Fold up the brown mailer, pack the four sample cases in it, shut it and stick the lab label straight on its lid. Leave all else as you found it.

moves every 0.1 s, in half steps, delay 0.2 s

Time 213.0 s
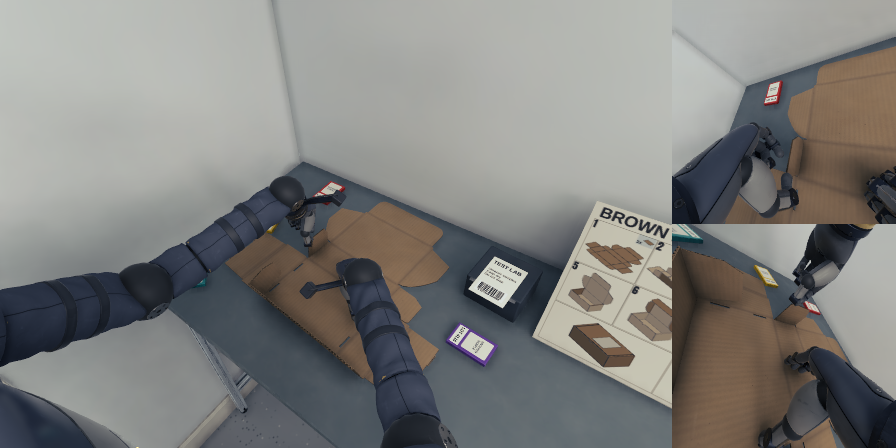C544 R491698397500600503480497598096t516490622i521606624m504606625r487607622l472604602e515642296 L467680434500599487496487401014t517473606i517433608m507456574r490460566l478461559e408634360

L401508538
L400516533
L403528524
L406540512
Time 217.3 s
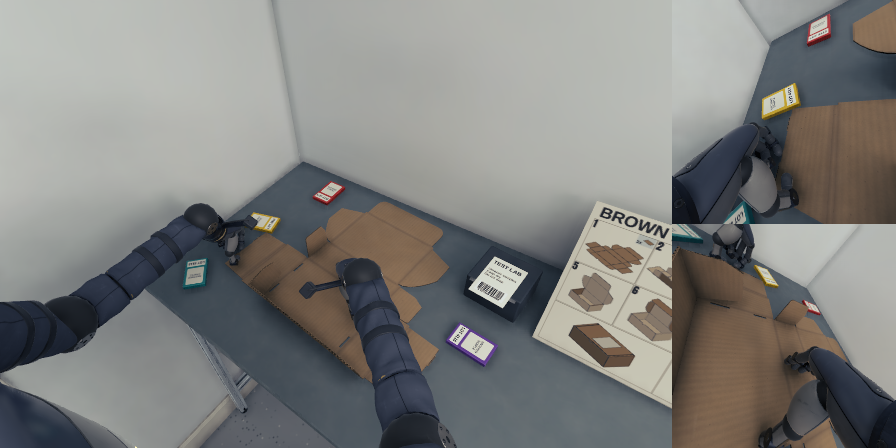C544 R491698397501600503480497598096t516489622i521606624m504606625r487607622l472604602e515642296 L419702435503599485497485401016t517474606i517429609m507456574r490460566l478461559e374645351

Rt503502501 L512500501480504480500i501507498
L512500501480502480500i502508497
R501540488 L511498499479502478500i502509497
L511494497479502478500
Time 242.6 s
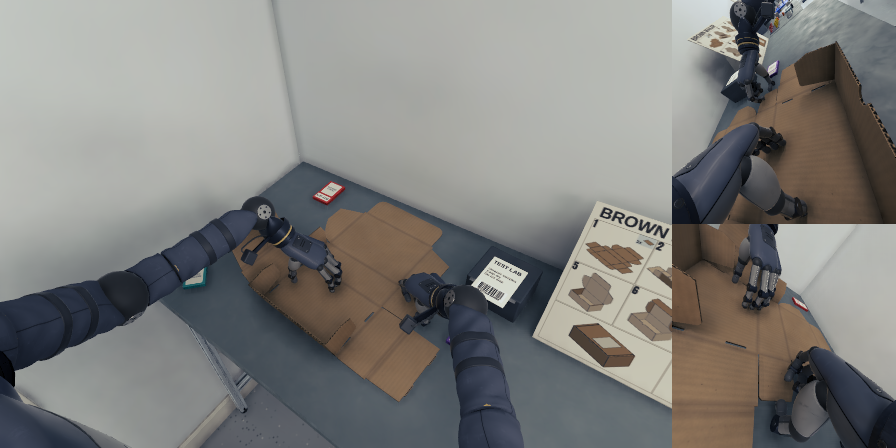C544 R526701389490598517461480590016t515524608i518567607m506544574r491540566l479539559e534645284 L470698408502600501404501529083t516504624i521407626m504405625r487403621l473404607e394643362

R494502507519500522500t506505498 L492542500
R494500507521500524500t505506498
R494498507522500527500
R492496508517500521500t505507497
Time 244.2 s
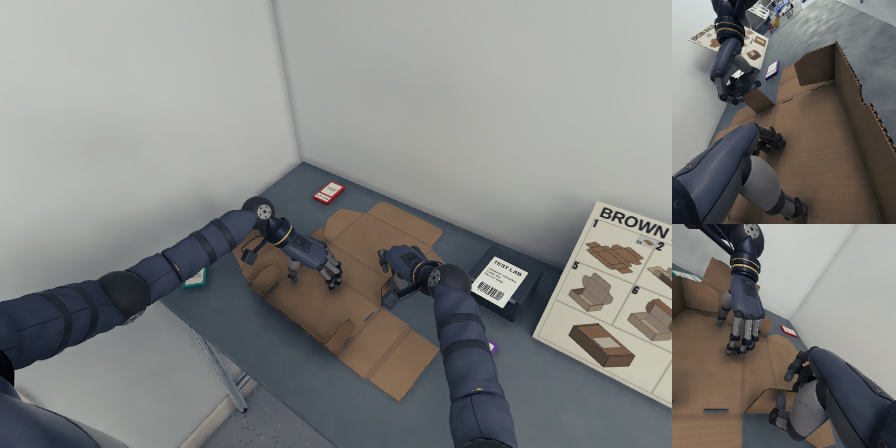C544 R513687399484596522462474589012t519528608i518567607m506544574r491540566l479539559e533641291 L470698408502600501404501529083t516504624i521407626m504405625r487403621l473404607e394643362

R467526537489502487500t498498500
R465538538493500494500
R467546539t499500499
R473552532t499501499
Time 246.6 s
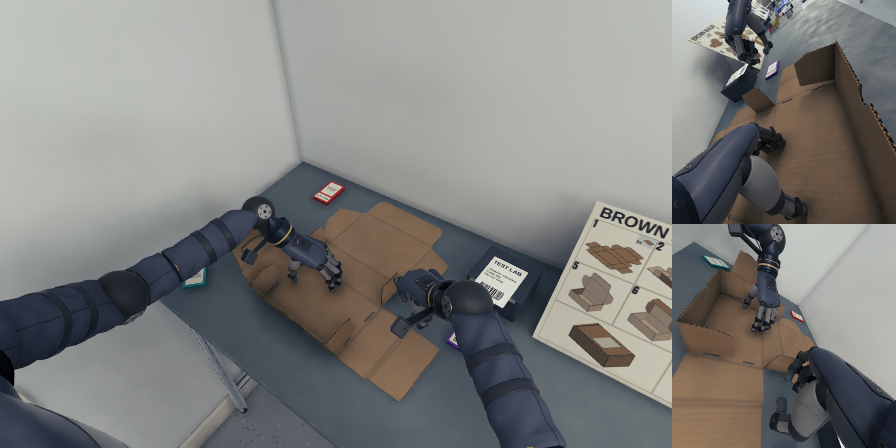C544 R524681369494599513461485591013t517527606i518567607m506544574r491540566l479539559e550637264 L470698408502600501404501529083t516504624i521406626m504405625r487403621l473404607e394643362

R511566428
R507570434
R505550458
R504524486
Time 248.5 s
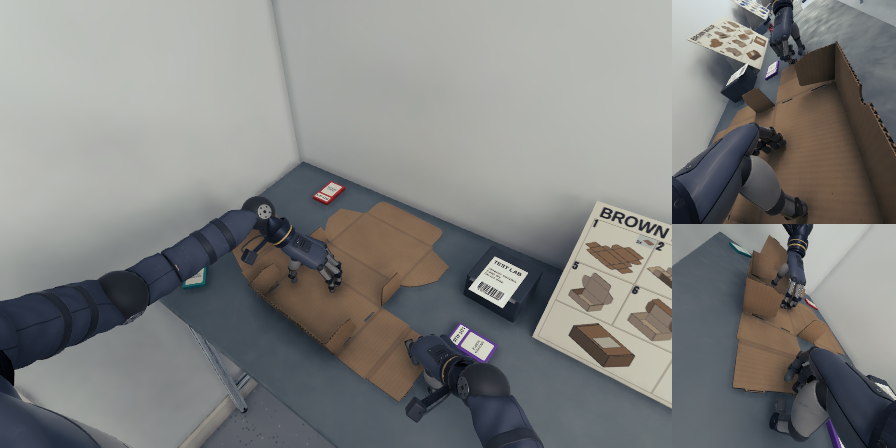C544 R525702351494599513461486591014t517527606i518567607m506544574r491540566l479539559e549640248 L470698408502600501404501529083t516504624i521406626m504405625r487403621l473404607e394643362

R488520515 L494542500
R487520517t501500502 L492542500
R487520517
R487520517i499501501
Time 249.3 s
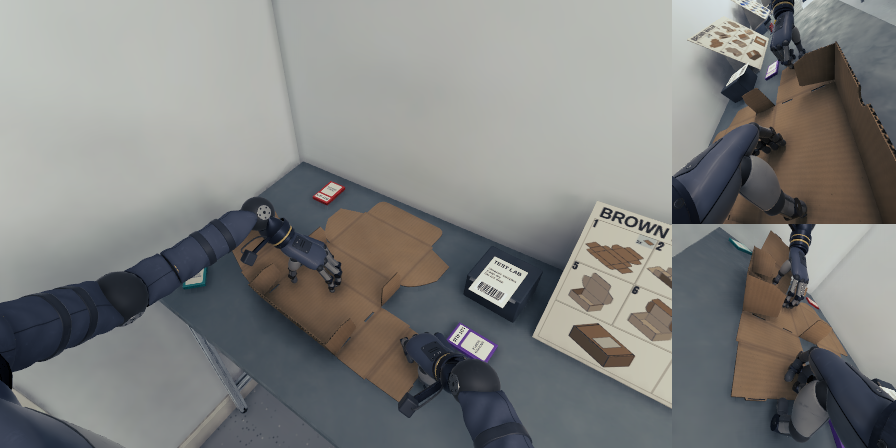C544 R523702353495599513461486591015t515525606i517567608m506544574r491540566l479539559e548642251 L470698407502600501404501529083t515504624i521407626m504405625r487403621l473404607e394643362

R491506512505500505500t504502502
R493504511508500510500t505504501 L491542502
R494504507512500516500t505505500
R494502507517500521500t505506499
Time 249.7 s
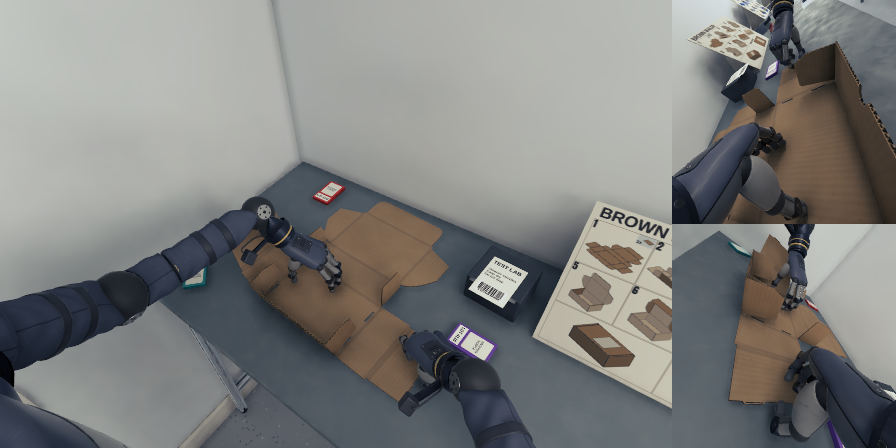C544 R523701353492599515461483590018t515523609i517567608m506544574r491540566l479539559e548641250 L470698408502600501404501529083t516504624i521406626m504405625r487403621l473404607e394643362

R497502505519500524500t506508498 L492542500
R497502505519500524500t506509497
R494500507520502526500t506509497
R492498508520502526500t506510496
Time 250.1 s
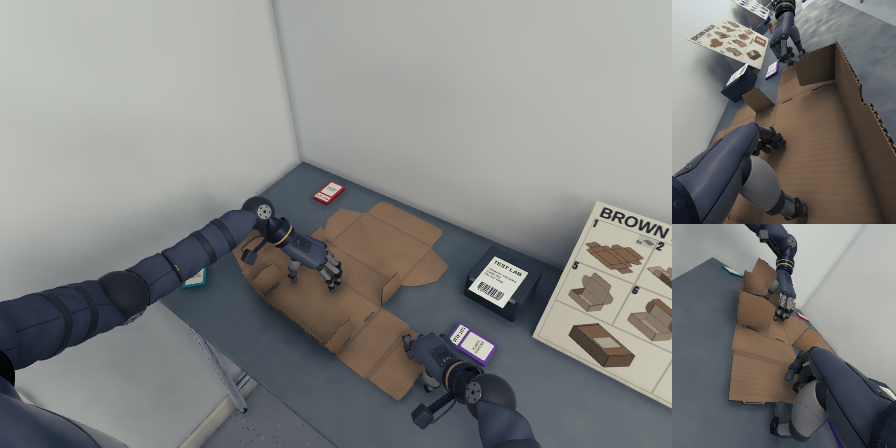C544 R523700353478594528464466587018t516523608i517567608m506544574r491540566l479539559e547643245 L470698408502600501404501529083t516504624i521406626m504405625r487403621l473404607e394643362

R491494510517500521500e473526486
R488488513511500513500e485514494
R483478518e498502499
R477470523e507494504
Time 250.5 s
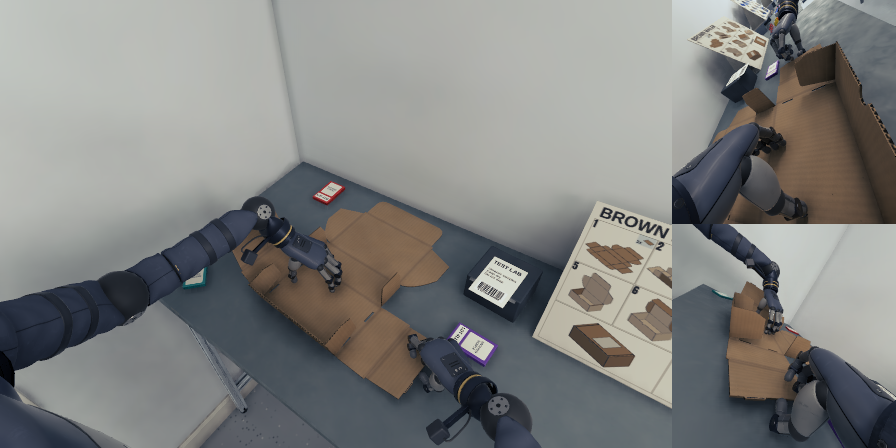C544 R523697353466586538470452582015t517526605i517567608m506544574r491540566l479539559e543647242 L470698407502600501404502529083t515504624i521407626m504405625r487403621l473404607e394643362

R469466529e511490511
R462468533e512490518
R459474539499500502500e510492523
R462482535500500500500t502500502e510492525
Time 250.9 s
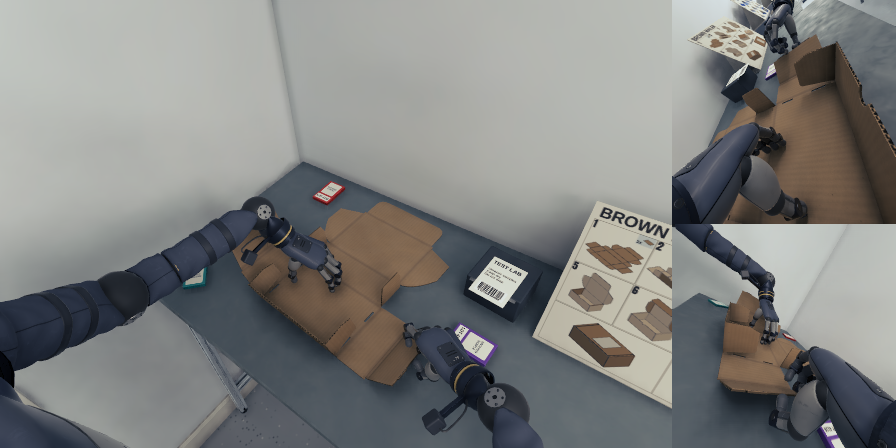C544 R519689357466585539470451582009t519532602i517567608m506544574r491540566l479539559e546644243 L470698407502600501404502529083t515504624i521407626m504405625r487403621l473404607e394643362

R488500513499502489500t500497503
R521516485495504478500t500495505
R539526469496504474500t499494506
R539530469496502476500t499493505
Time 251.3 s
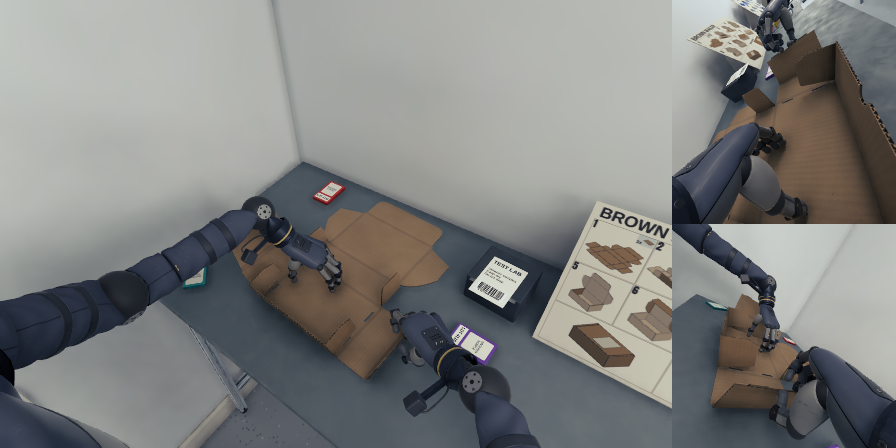C544 R518687358473588538468454583008t520533603i517567608m506544574r491540566l479539559e549640245 L470698408502600501404501529083t516504624i521406626m504405625r487403621l473404607e394643362

R533540476498502485500t498495502
R527546484t498498499
R517536492499500498500t498500499
hold
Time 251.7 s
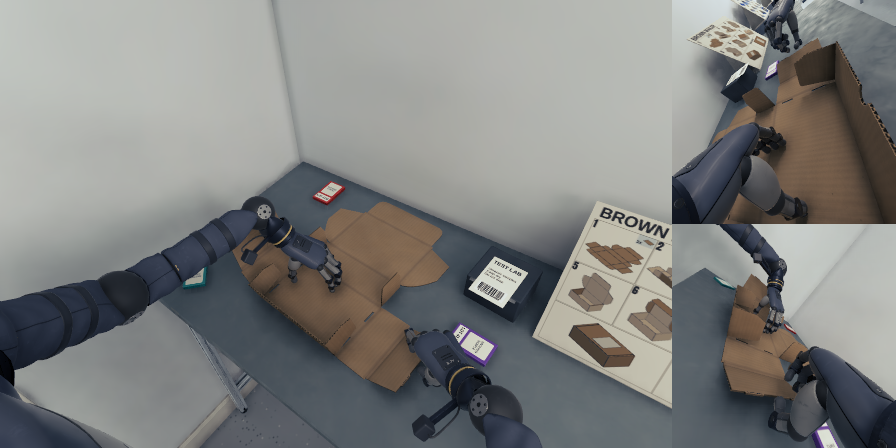C544 R525694351483591538464459584014t518526607i517567608m506544574r491540566l479539559e550638239 L470698408502600501404501529083t516504624i521406626m504405625r487403621l473404607e394643362

hold
hold
R497524512
R492540516
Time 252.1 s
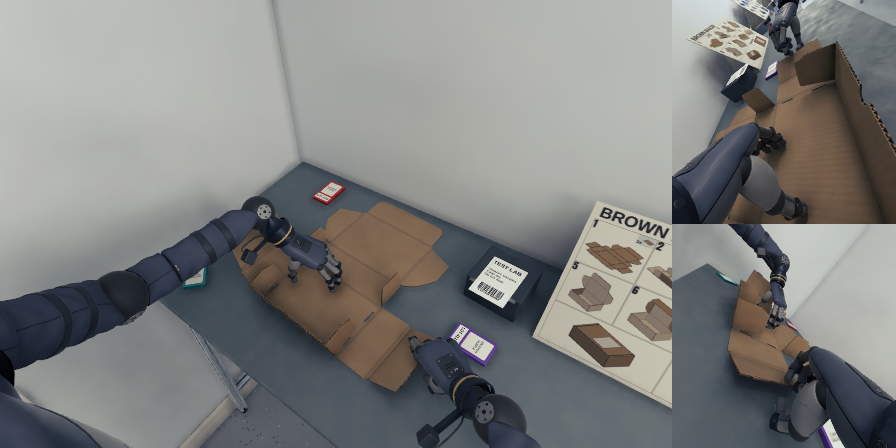C544 R525695351484591538463459584014t517526607i517567608m506544574r491540566l479539559e550639239 L470698408502600501404501529083t516504624i521406626m504405625r487403621l473404607e394643362

R485534519
R484514523
R479514523
R479510525498500501500
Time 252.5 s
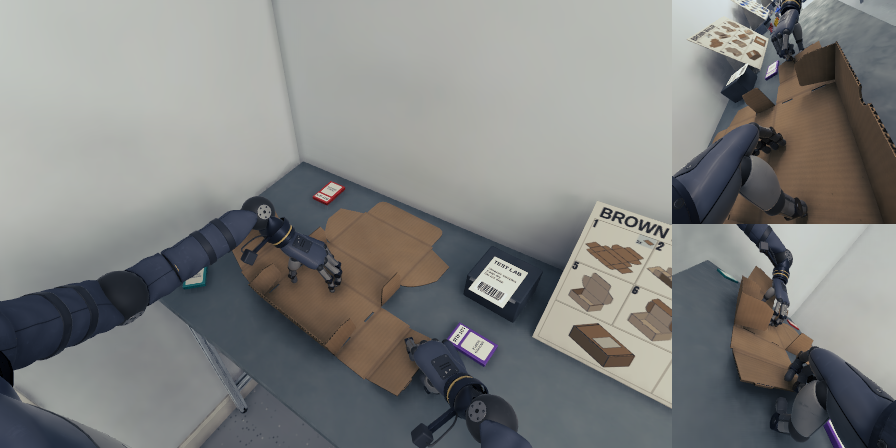C544 R523699353485591537463460584014t516527607i517567608m506544574r491540566l479539559e548642242 L470698407502600501404501529083t515504624i521406626m504405625r487403621l473404607e394643362

R478496521488500499500t502500500
R478478519479500494500e511488528
R484460521472500488500
R486452521471500486500
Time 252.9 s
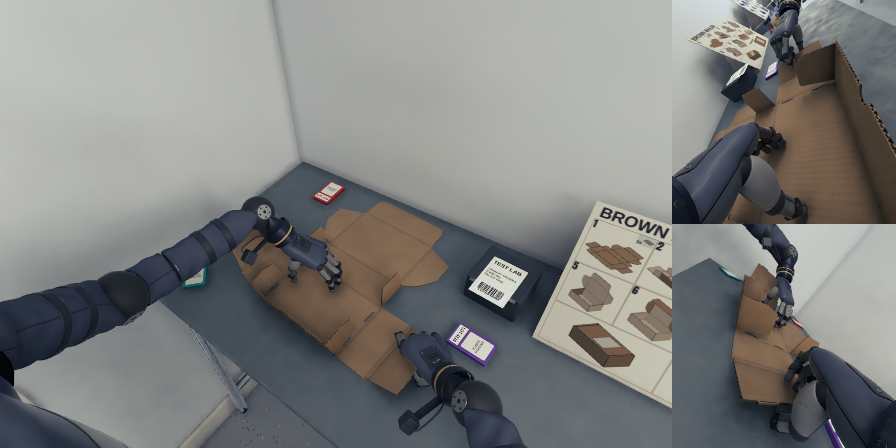C544 R519697356487595530462468587014t518526607i517567608m506544574r491540566l479539559e549640247 L470698408502600501404501529083t516504624i521406626m504405625r487403621l473404607e394643362

R485444525476500489500t500501500
R480438530485500494500
R469436537t499501499
R462440544
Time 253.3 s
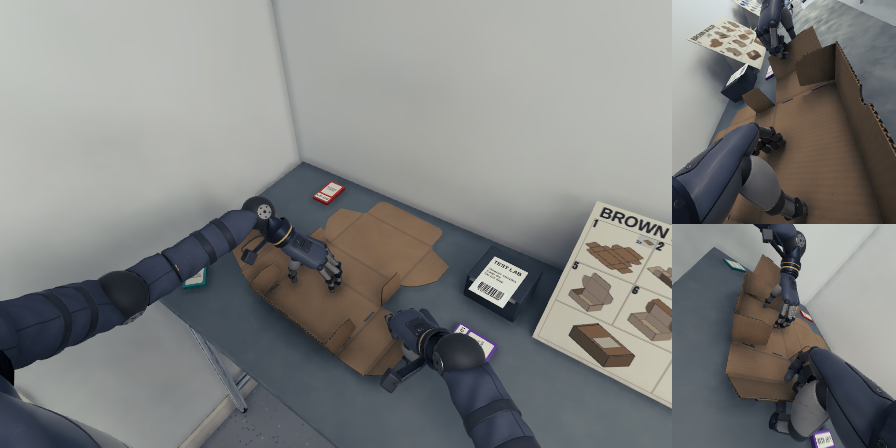C544 R515685359494599514460485591014t518526607i517567608m506544574r491540566l479539559e550638256 L470698408502600501404501529083t516504624i521406626m504405625r487403621l473404607e394643362

R454448550
R450456555
R445466558498500499500
R443476559
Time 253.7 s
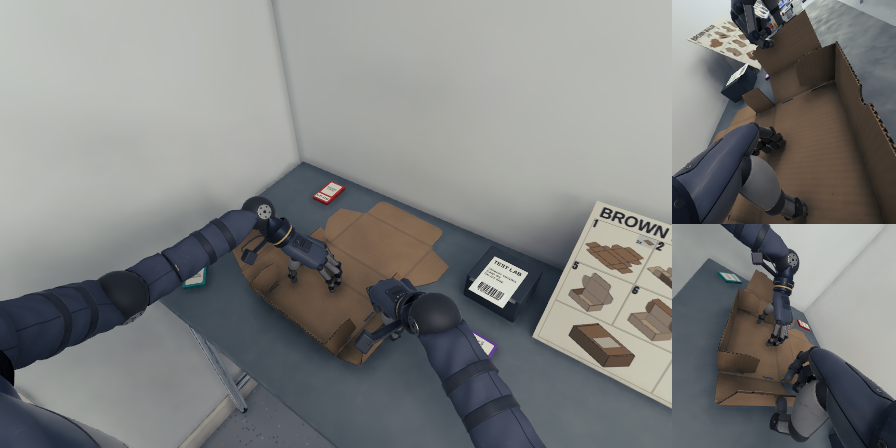C544 R505673368494599513460485591014t517526606i517567608m506544574r491540566l479539559e548639268 L470698408502600501404501529083t516504624i521406626m504405625r487403621l473404607e394643362

R440490561t501501499
R440500561
R442512561t501501500
R446520556
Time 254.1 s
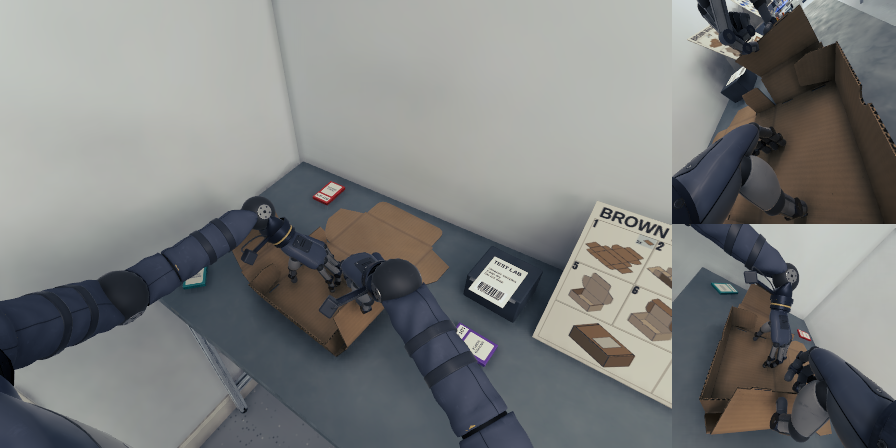C544 R492669379495599513460486591014t517527606i517567608m506544574r491540566l479539559e540640282 L470698408502600501404501529083t516504624i521406626m504405625r487403621l473404607e394643362

R467518539
hold
hold
L492542500
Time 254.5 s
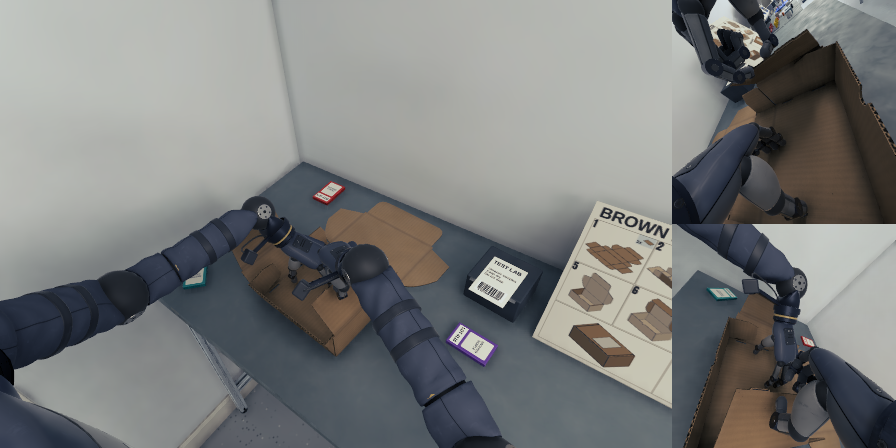C544 R485671386495599513460486591013t518527606i517567608m506544574r491540566l479539559e534641289 L470698408502600501404501529083t516504624i521406626m504405625r487403621l473404607e394643362

Rt500500501
R502506507
hold
R502508507
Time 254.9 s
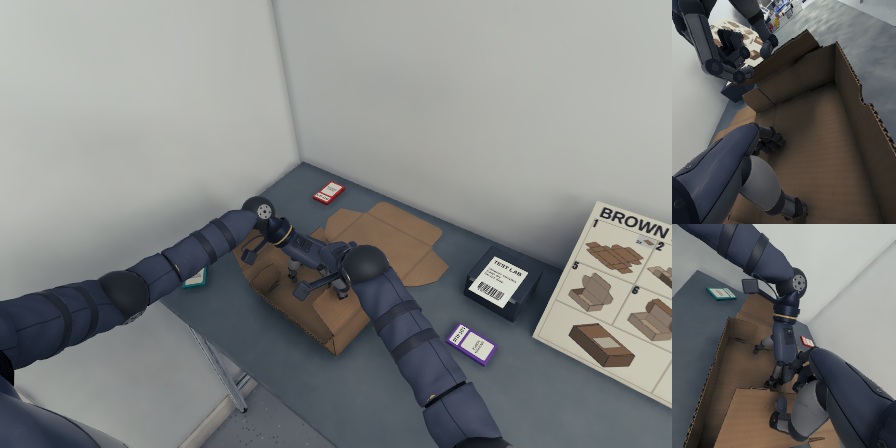C544 R485671386495599513460486591013t518528606i517567608m506544574r491540566l479539559e534642289 L470698408502600501404501529083t516504624i521406626m504405625r487403621l473404607e394643362

Rt499499500
hold
hold
R537496479t500499501
R569488450
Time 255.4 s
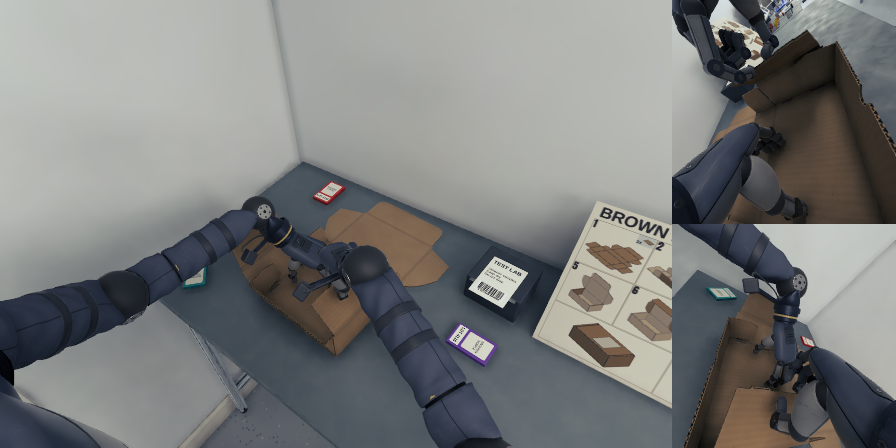C544 R485672386495599513460486591013t517527606i517567608m506544574r491540566l479539559e534642289 L470698408502600501404501529083t516504624i521406626m504405625r487403621l473404607e394643362

R586496434
R583510435
R578520440
R569514450
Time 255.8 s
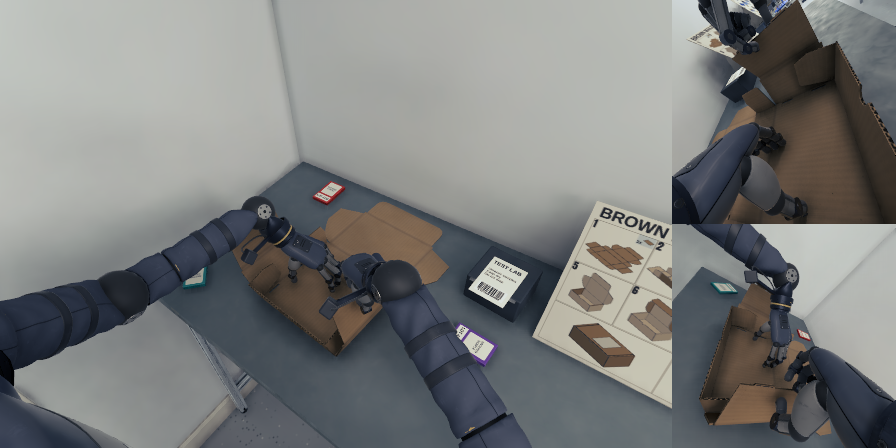C544 R500670372495599513460486591014t517526607i517567608m506544574r491540566l479539559e545640274 L470698408502600501404501529083t516504624i521406626m504405625r487403621l473404607e394643362

R547478488494500498500t500500499
R525442531490498497500
R516450579483496493500
R519480608476494489500 L492542500
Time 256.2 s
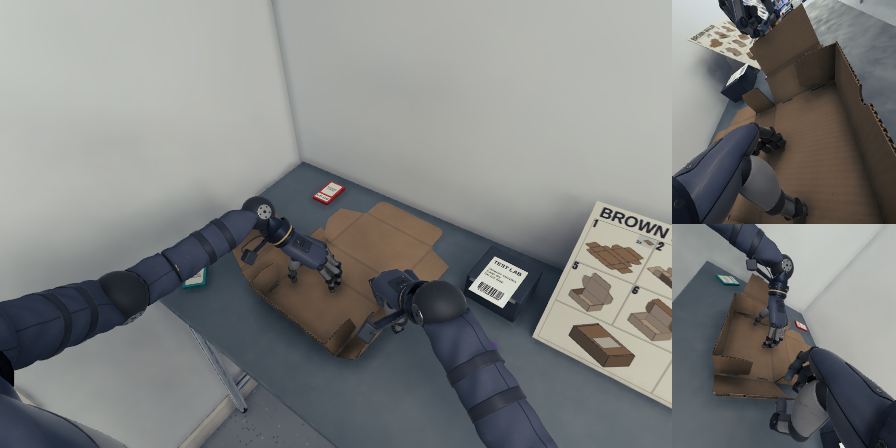C544 R510666367495599511460488591014t517526606i517567608m506544574r491540566l479539559e550635269 L470698408502600501404501529083t515504624i521406626m504405625r487403621l473404607e394643362

R522504620473494486500
R523518618474494487500
R521532599478494488500
R520544582480494489500
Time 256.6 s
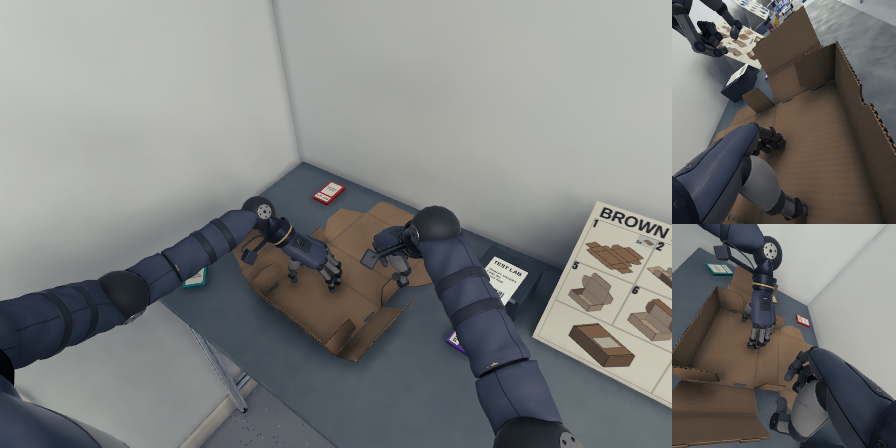C544 R515664389503600493456508589014t517527606i517567608m506544574r491540566l479539559e541626296 L470698408502600501404501529084t516504624i521406626m505405625r487403621l473404607e394643362

R516544564484496492500
R508530539
R506514518499500498500
hold
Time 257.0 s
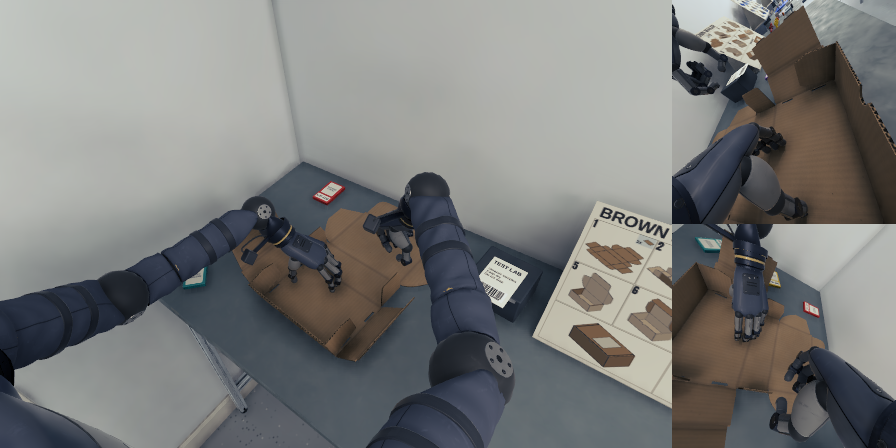C544 R517670401509598481453521586014t517527606i517567608m506544574r491540566l479539559e528619312 L470698408502600501404501529084t516504624i521406626m505405625r487403621l473404607e394643362

R502506507
L492542500
Rt501497506i499505507m500500507r500500502
Rt501485516i498518516m499506526r499500518l501498509
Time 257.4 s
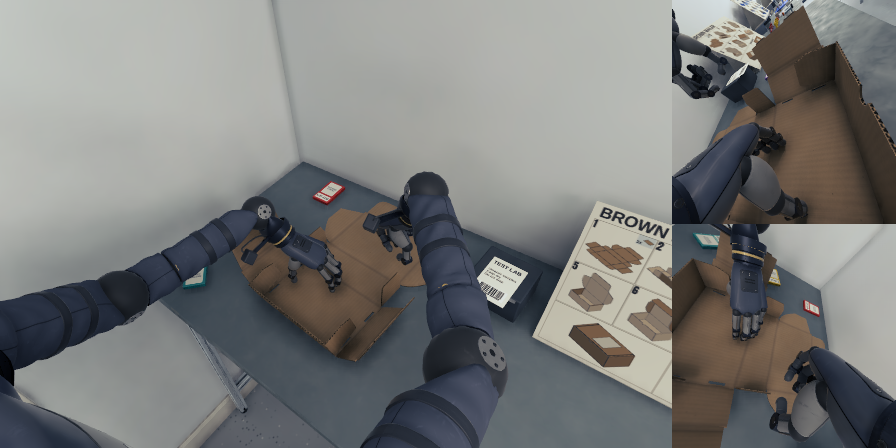C544 R517671401510598482454521586014t517527606i517567608m506544574r491540566l479539559e528619312 L470698408502600501404501529084t516504624i521406626m504405625r487403621l473404607e394643362

Rt500472517i502531515m498531545r497518545l500504531
R504506507t500468510i503529507m499555541r496551551l496531547
Rt499478502i502511501m500556524r498564533l492562533
Rt498490499i502504500m499529505r500543510l493555511
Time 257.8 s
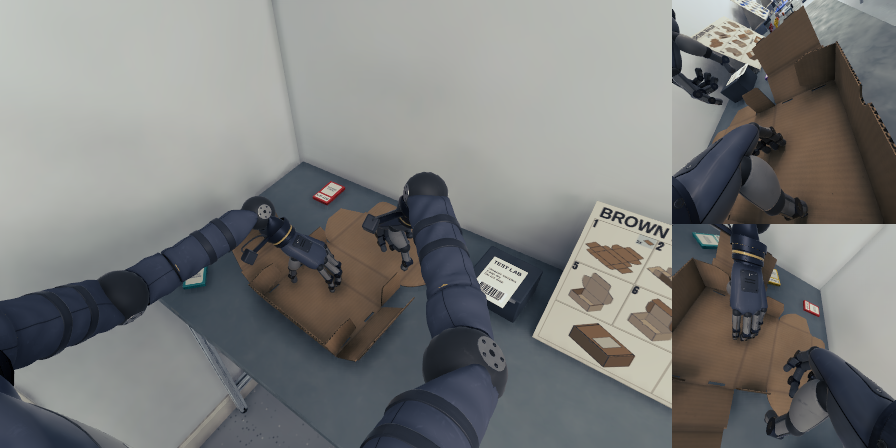C544 R518671401510598482454520586071t518499625i519601625m506571620r488558613l478544594e529619312 L470698408502600501404501529084t516504624i521406626m504405625r487403621l473404607e394643362

Rt498496498i502502499m499514499r501521499l497535493
Rt498498499r500508498l500512494
R502512507t499506501i501495501m500494500r500497499l501492503
R502530507495500503500t499515501i500490500m500488500r500490499l501490505
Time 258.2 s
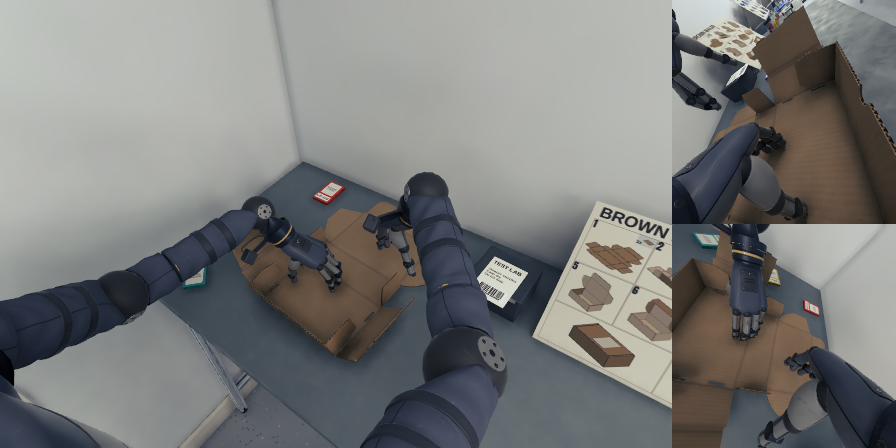C544 R518671401510598482454520586096t516489623i521602625m504605625r487605622l472601604e529619312 L470698408502600501404501529084t516504624i521406626m504405625r487403621l473404607e394643362

R502548507493500504500t500515501m500488500r500489500l500489504
R504556509493500504500t500512500i500494498m500488500r500488500l500488501
R504554509495500505500t500512500i500493499m500488500r500488500l500488500
R504548509497500505500t500512500i500489500m500488500r500488500l500490500
